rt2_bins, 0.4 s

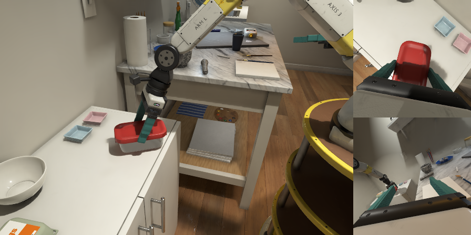R 497 -92 285, 50 86 -7, 82 -50 -28, 110. L 475 686 71, 9 37 -92, 97 -24 0, 97. Camera -131 896 519, 73 -42 -53, -49 -87 2

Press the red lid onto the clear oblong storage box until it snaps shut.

0 128 128 128 128 128 128 0 128 128 123 128 128 128 58
